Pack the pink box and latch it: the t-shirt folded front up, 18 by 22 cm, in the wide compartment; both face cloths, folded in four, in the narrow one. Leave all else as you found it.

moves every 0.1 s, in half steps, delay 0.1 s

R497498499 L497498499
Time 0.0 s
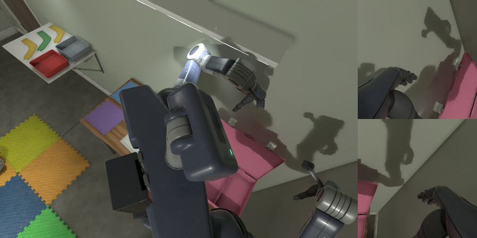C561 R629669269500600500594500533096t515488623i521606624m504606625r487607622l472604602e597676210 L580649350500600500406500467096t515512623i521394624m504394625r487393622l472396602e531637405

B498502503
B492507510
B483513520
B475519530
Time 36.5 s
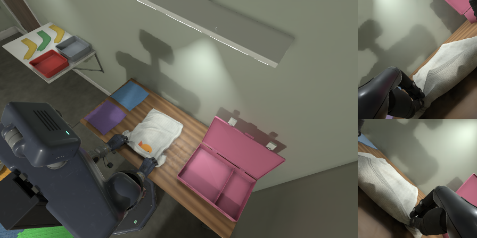C561 R472781327532585542536448577000t516540625i522551626m504549626r487547621l472549609e416714225 L428781360532585543436552444000t514461624i522449626m506450626r488454622l472451609e343716279

R487520481 L488520483
R491514488 L491514488
R494510494 L494510494
L497504497
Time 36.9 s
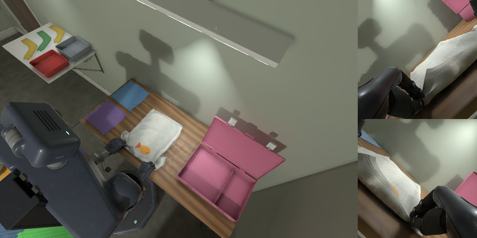C561 R468786323532585542536448577000t516540625i522551626m504549626r487547621l472549609e416712224 L425785356532585543436553444000t514461624i522449626m506450626r488454622l472451609e341714279

R499502498
hold
hold
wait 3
Rt504536481m501490494r500501500 Lt505467483i497522490r500499500
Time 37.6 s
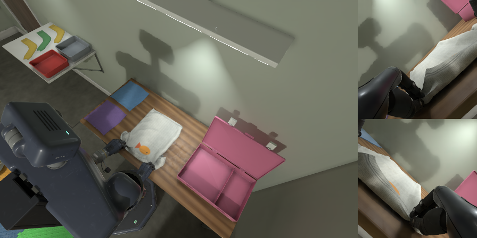C561 R468786322532585542537448577000t516540625i522551626m504549626r487547621l472549609e416712224 L425786356532585543436552444000t514461624i522449626m506450626r488454622l472451609e341714279

Rt502524489i498488495m500498497r499507501l498506501 Lt504478490i498512495m499502497r499493501l498494501
Rt500499497i499508499m499512500r499517502l498518501 Lt502501498i499492500m498488500r499482501l498484501
Rt498482499i499520500m498519500r500526501l500526500 Lt501518501i500480501m499482500r500474500l499476501
Rt498476500i499522499m499523500r500520500l501520499 Lt501522501i500477499m499478500r500480499l501482500
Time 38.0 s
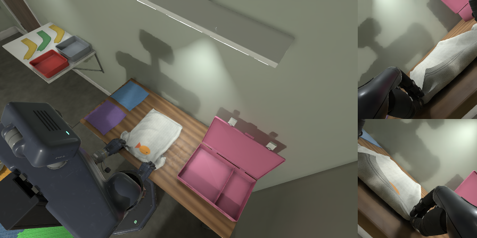C561 R468786322532585542537448577000t516541623i522555626m505555625r486557623l470560610e416712224 L425786356532585543436552444001t514460623i521446626m504444625r487442623l470441610e341714279

Rt499478501i499519499m499515499r501511499 Lt500520501i500480499m500485500r501489499
R501500502t500491500i499508499m499508499r501505499l501505499 Lt500509500i500492499r501495499l502493499
Rt500495501i500501500m500502500 Lt500507500m500498500l501495499
Rt500495501 Lt500507501
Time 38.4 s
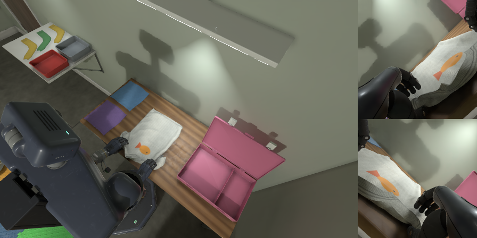C561 R468786323532585542536448577038t515522623i521576625m504574625r488574622l472576609e416712224 L425786356532585543436553444037t515477624i521424625m504425625r488426622l472425610e341714279

Li500501500
Rt500495501 Lt500507501
Lt500507501
Rt501494501 Lt500508501
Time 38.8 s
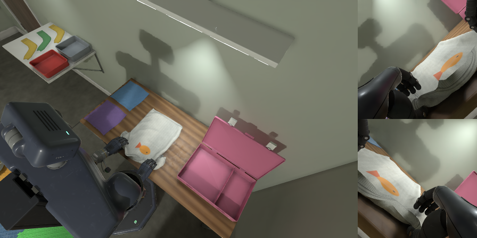C561 R468786323532585542537448577038t515521624i521574625m504574625r488575622l472577609e416712224 L425785356532584543436553444038t515478624i521426625m504425625r488425621l472423609e341714279

hold
Rt501493501 Lt500509501
hold
Lt500509501
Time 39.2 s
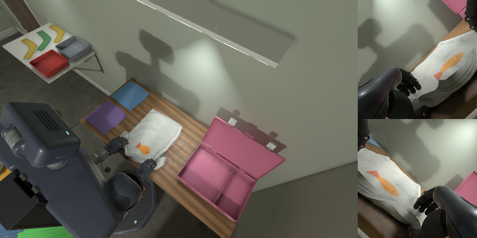C561 R468786323532585542537448577038t515521624i521574625m504574625r488575622l472577609e416712224 L425785356532584543436553444038t515479624i521426625m504425625r488425621l472423609e341714279

Rt501493501 Lt500509501
Rt501492500 Lt500510501
R499500498 L499502498
R499494496499498503500 L497496497498500501500
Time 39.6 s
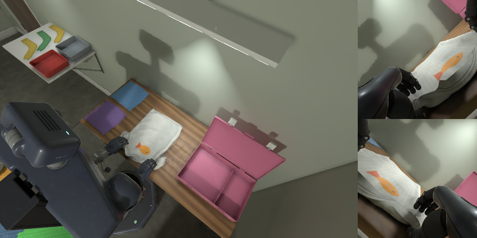C561 R468785323532585542537448577039t515520624i521574625m504574625r488575622l472577609e416712224 L425785356532584543436553444039t515480624i521426625m504425625r488425621l472423609e341714279

R499484496497498503500 L494486496495500504500t500509500
R501472496495500504500 L495474498493500505500
R504458492491500505500t499504500 L494458502493500505500t500498500
R506450494490500508500t499505500 L493450505490500508500t500493500
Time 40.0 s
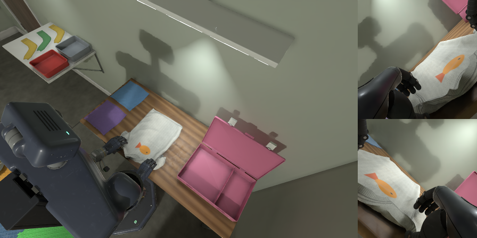C561 R468781321529587540537451579046t516513624i521574625m504574625r488575622l472577609e416709222 L424781355530587540435549442048t515489625i521426625m504425625r488425621l472423609e340711277

R512446498485498512500t499505500 L491446512485502512500
R519444499481496513500t500503500 L494446517483504512500t500495499
R526444501481494513500 L494446524481506513500
R532446501481494513500 L491448529481506513500t500499500
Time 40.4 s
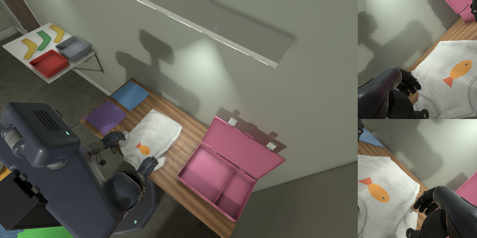C561 R471769320521593530539464585041t515518624i521574625m504574625r488575622l472577609e416705219 L422769358523593529430537439041t515481624i521426625m504425625r488425621l472423609e340706275

R535450502481494513500 L491450533482506515500
R537454502483496512500 L492452537482504515500
R537460503483496512500 L493458539483504512500
R536466504484496510500 L493464539485504512500
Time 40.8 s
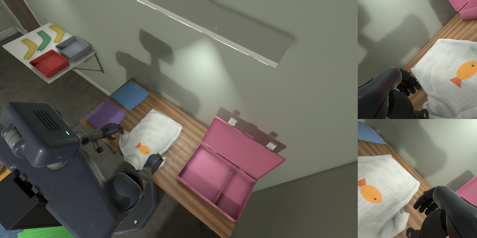C561 R478758320510598518539479590040t515519624i521574625m504574625r488575622l472577609e425716219 L419758365514598515425521437041t515481625i521426625m504425625r488425621l472423609e342717280

R520480503491498505500 L495472534487504511500
L497478527490502508500
L497488514
hold
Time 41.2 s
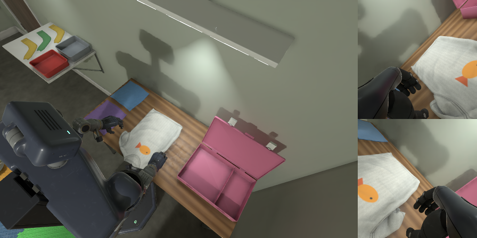C561 R482755321507599513538485591040t515519624i521574625m504574625r488575622l472577609e431728226 L419753371509599508422511438041t515481625i521426625m504425625r488425621l472423609e352736294

hold
hold
B499500500
B490501500
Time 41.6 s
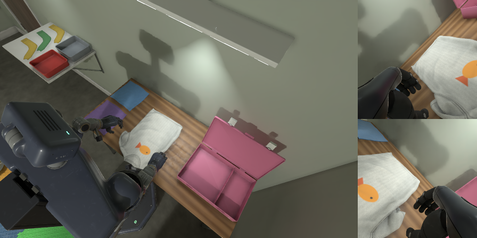C561 R482755320507599513538486591040t515519624i521574625m504574625r488575622l472577609e431728226 L418753371508599507422511438041t515481625i521426625m504425625r488425621l472423609e353737296

B475502499
B462503498
B457504497
B461503498
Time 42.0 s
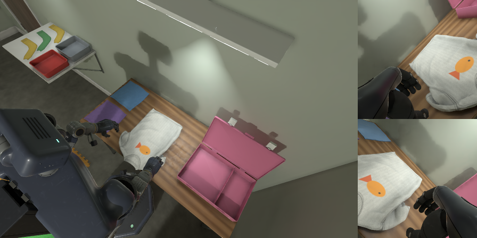C561 R476755314506599512538486591040t515519624i521574625m504574625r488575622l472577609e425728218 L413753365508599507422510438041t515481625i521426625m504425625r488425621l472423609e346736288

B475502499
hold
hold
hold
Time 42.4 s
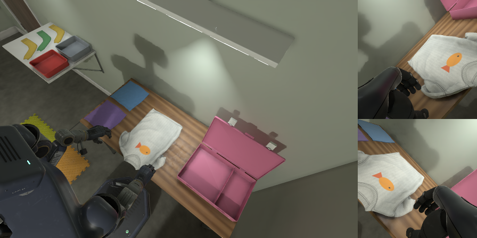C561 R467755303507599513539485591040t515519624i521574625m504574625r488575622l472577609e417728210 L404752355509599507422511439041t515481625i521426625m504425625r488425621l472423609e339737280

hold
hold
L494496494500500500500
hold
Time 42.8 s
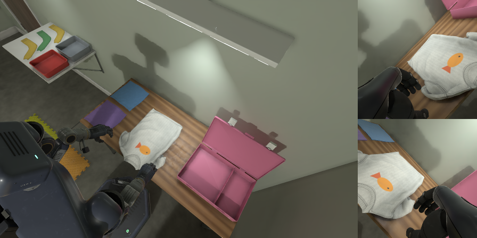C561 R468755304507599513539485591040t515519624i521574625m504574625r488575622l472577609e417728210 L405753355508599507422511439041t515481625i521426625m504425625r488425621l472423609e339737281

hold
L503502501
hold
R500500500 L498500501
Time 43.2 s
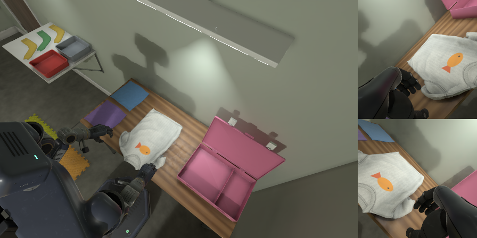C561 R468755305507599513539486591040t515519624i521574625m504574625r488575622l472577609e417728210 L405753356508599507422510439041t515481625i521426625m504425625r488425621l472423609e339737281

R503500503 L499500503
R507502508500502500500 L503502508500498500500
R511506513498504501500 L507506514500494500500
R516510520498504501500 L511512519498492501500
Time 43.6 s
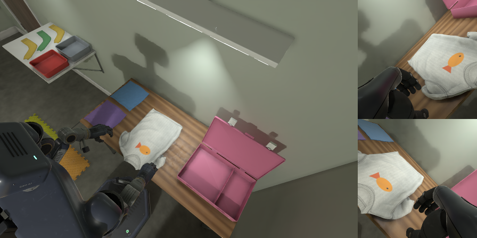C561 R469755306507599513540486591040t515519624i521574625m504574625r488575622l472577609e418730212 L405753357508599507423510438041t515481625i521426625m504425625r488425621l472423609e340738282

R520512527499506503500 L513516523498492501500
R525516533497508503500 L513520529499490503500
R529522538496508501500 L515524535499488503500
R531526540496510501500 L517530536498486501500
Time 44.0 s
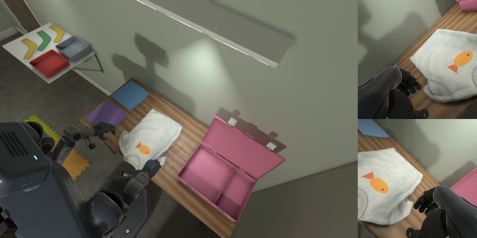C561 R474759312506599510544488589040t515519624i521574625m504574625r488575622l472577609e423738220 L408757363506600506427508432041t515481625i521426625m504425625r488425621l472423609e344742287

R533532539495510504500 L519536536498484501500
R533536537495510504500 L519540536499484503500
R530538536497512503500 L519544534497484503500
R525542533497512503500 L518546532496482501500
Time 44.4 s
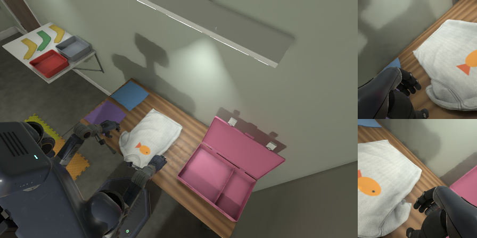C561 R481766321504600506551493586040t515519624i521574625m504574625r488575622l472577609e431746231 L412765371504600504436506424041t515481625i521426625m504425625r488425621l472423609e348745293

R524546530495512504500 L517548528498482501500
R520548525495512504500 L516548526499484503500
R516550522498508501500 L515550522499488503500
R512550517500504500500 L512550517
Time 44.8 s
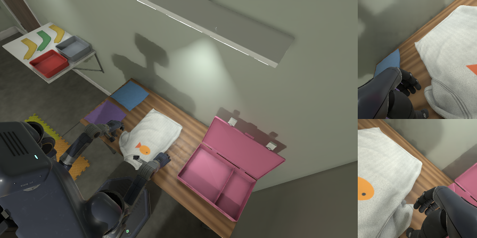C561 R486777327501600502559498581040t515519624i521574625m504574625r488575622l472577609e436749238 L416776377502600502446503416041t515481625i521426625m504425625r488425621l472423609e351748298

R509544512500502500500 L508546510502498499500
R505536507 L505536507
R501530504 L504530505
R501524502 L501522504
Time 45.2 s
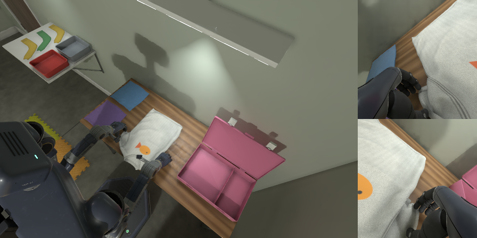C561 R488786330501600502560498580040t515519624i521574625m504574625r488575622l472577609e437749240 L418786380501600502447503415041t515481625i521426625m504425625r488425621l472423609e352748299

R501516502 L501514502
R500506500 L500508500
R499506498
Rt500502500 Lt500499500
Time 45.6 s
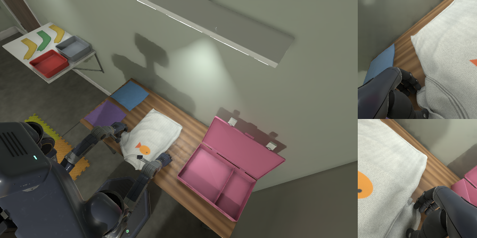C561 R489788330501600502560498580041t515518624i521574625m504574625r488575622l472577609e437749240 L418788381502600503447503415041t515482625i521426625m504425625r488425621l472423609e352748299

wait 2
Rt500505500i500495500m500495500r500495500l500494500 Lt500494500i500505500m500505500r500504500l500504500
hold
Ri500495500m500495500r500495500l500494500 L500506500500500500500i500505500m500505500r500504500l500504500
Rt500505500i500495500m500495500r500495500l500495500 Lt500494500i500505500m500505500r500504500l500505500
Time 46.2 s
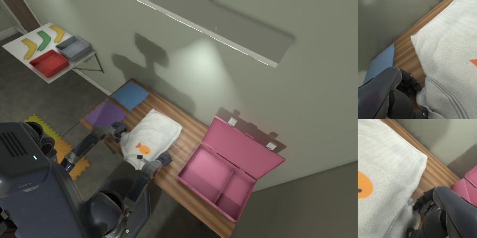C561 R489788330501600502560498580036t515520624i521571625m504571625r488572622l472573609e438749240 L418788380502600503447503415035t515480625i521429625m504429625r488428621l472426609e352748299

Rt500505500i500495500m500495500r500495500l500495500 Lt500494500i500505500m500505500r500504500l500505500
Rt500505500i500495500m500495500r500495500l500495500 Li500505500m500505500r500504500l500505500
Rt500506500i500495500m500495500r500495500l500495500 Lt500494500i500505500m500505500r500504500l500505500
Rt500506500i500495500m500495500r500495500l500495500 Lt500493500i500505500m500505500r500504500l500505500
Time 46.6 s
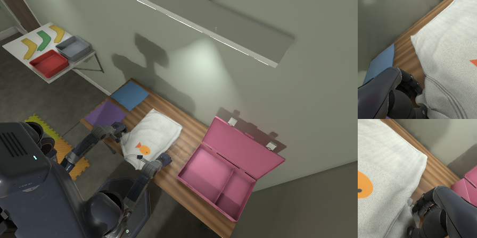C561 R489788330501600502560498580027t515522625i521564625m504564625r488565622l472566609e438749240 L418788381502600502447503415025t515475625i521435625m504435625r488433621l472432609e352748299

Rt500507500i500495500m500495500r500495500l500495500 Li500505500m500505500r500504500l500506500
Rt501507500i500495500m500495500r500495500l500495500 Lt501493499i500505500m500505500r500504500l500506500
Rt501507500i500494500m500495500r500495500l501495500 Lt501492499i500505500m500505500r500504500l500506500
Rt501508500i500494500m500495500r500495500l501495500 Li500505500m500505500r500504500l500506500
